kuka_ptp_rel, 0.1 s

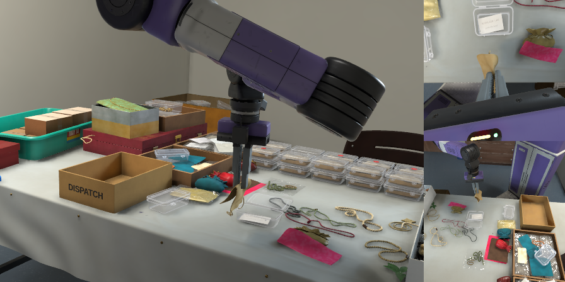R joints 46 70 -109 145 -117 96 43, 555 110 139, 0 0 -100, 85 -53 0, 7. Torso joints 456. Camera 212 -855 474, 26 94 -23, 96 -26 5

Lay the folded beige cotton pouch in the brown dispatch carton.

PTP_REL {A1 -5.49, A2 1.65, A3 0.64, A4 0.30, A5 1.47, A6 -0.93, A7 1.60}
GRIP(7.2)
